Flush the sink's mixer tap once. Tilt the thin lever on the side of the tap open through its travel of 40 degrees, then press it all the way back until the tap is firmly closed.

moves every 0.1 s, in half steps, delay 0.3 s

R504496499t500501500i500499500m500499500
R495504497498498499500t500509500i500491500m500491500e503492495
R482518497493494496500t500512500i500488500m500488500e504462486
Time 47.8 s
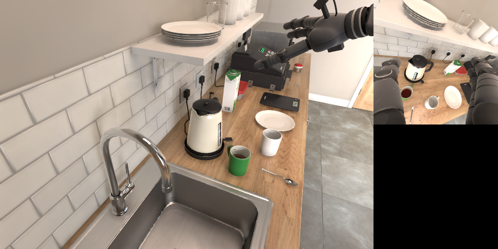C534 R568541413445544571563465570152t500408677i515590678m485590678e587554262

R469532492489490491500t500511499i500489499m500489499e509434479
R455544488486486487500t500508499i500490499m500490499e506426486
R445554480484484486500t500507500i500489500m500489500e504424493
R437562476481480485500t500506500i500488500m500488500e498432507
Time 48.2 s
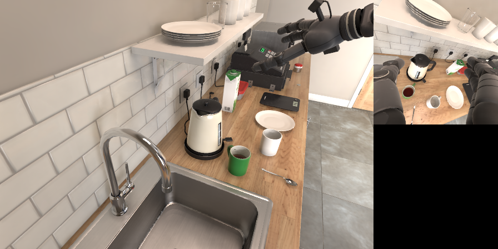C534 R564545413444548568560466573139t500418677i515580679m485580679e587549260

R434564471482478487500t500506500i500488500m500488500e498436507
R432568467484478488500t500507500i500488500m500488500e498446509
R433562463487478489500t500508500i500488500m500488500e500444508
R437566462489478491500t500508500i500488500m500488500e498464509
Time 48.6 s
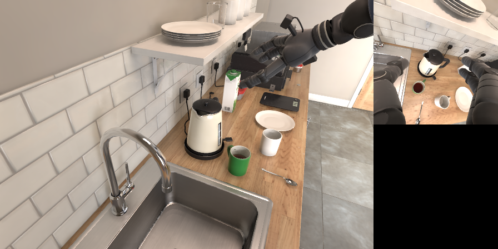C534 R551558408442561554546470584116t500427677i515566678m485566678e588532259

R435560462490480493500t500509500i500488500m500488500e492488515
R433562461491480492500t500509500i500488500m500488500e492488515
R431562462492480494500t500510500i500488500m500488500e492480517
R431560462495480495500t500510500i500489500m500489500e488502518
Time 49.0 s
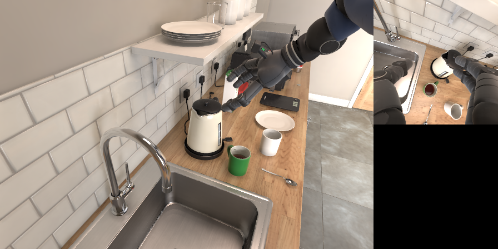C534 R536573401440570539530475592093t500437677i515552678m485552678e589521260

R431560463495480497500t500510500i500495500m500495500e484530517
R427560465497482497500t500512500i500496500m500496500e482542518
R427560469497482497500t500512500e483542520
R425558471499482498500t500502500i500497500m500497500e481546522
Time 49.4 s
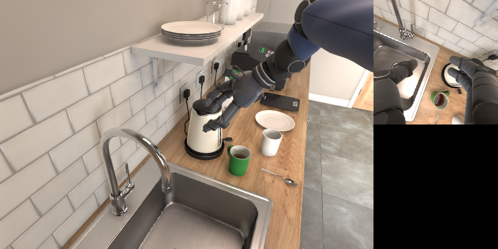C534 R520587393439575526515478596067t500448677i515538678m485538678e587519262

R424558474499484498500t500509498i500491498m500491498e480548524
R423556476500486500500t500503500i500498500m500498500e480546524
R422558481500486500500t500511498i500494499m500494499e478544531
R418556484500486500500t500500501i500505501m500505501e477546536
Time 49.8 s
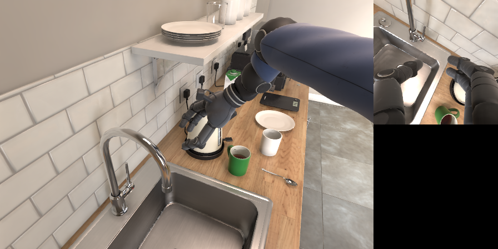C534 R502601386439577517501479598054t500458677i515535678m485535678e584527266

R423550487500488500500e477544536
R433544490502490501500e484536532
R444536493502492501500i500502500m500502500
R456522498501494502500
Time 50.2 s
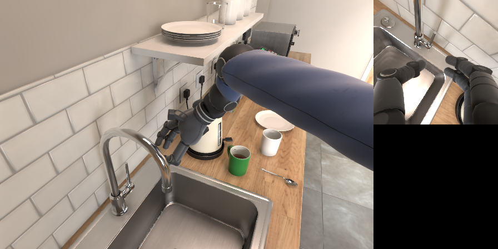C534 R484614381439578510491480598044t500465676i515532678m485532678e580535271

R469518501501496502500
R479508500
R489502499501498502500
hold
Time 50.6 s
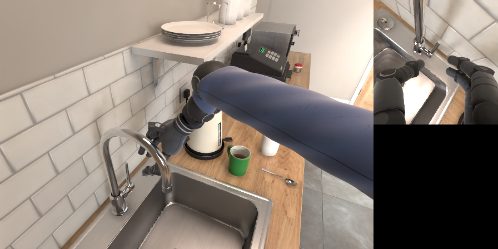C534 R472622380439579507485479597050t500463677i515536678m485536678e577541277

R502498499
hold
hold
hold
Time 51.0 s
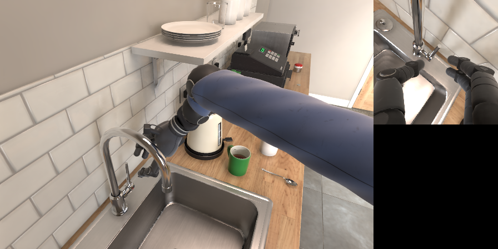C534 R469623380438578507484479597050t500463677i515536678m485536678e577542279

R504494499
R506492500
R506492500
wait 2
R482504495t500503500i500498500m500498500
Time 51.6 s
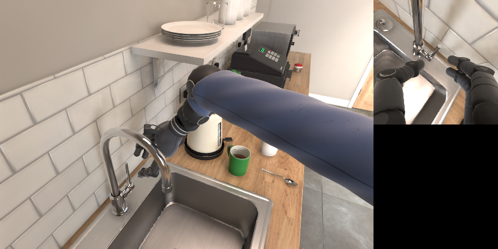C534 R469623380438578507484479597050t500463677i515536678m485536678e577542279

R460514493t500505500i500495500m500495500
R455520494t500505500
R459520495t500505500i500495500m500495500
R468512497t500505500i500495500m500495500
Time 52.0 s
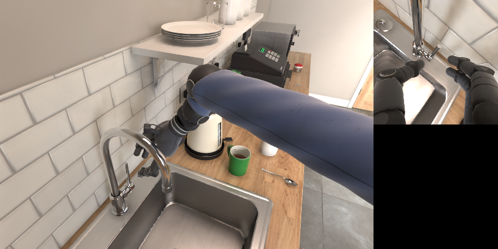C534 R468623380438578507484479597049t500464677i515535678m485535678e576543279

R480506497t500505500i500495500m500495500
R493500498t500505500i500495500m500495500
Rt500505500i500495500m500495500
R504496499502500499500t500505500i500495500m500495500
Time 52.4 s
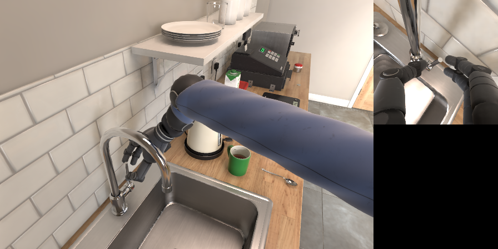C534 R458628379438579507484479597037t500470677i515529678m485529678e575546283

Rt500505500i500495500m500495500
Rt500505500i500495500m500495500
Rt500505500i500495500m500495500
Rt500505500i500495500m500495500
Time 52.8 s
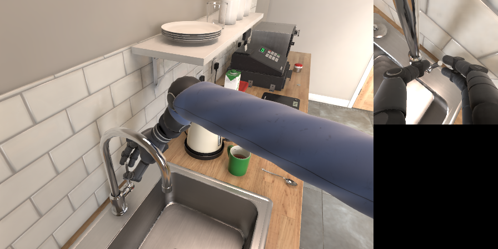C534 R457629379438578507484479596025t500476677i515523678m485523678e575546284

Rt500505500i500495500m500495500
Rt500505500i500495500m500495500
Rt500500499i500495500m500495500
Rt500499499i500495500m500495500
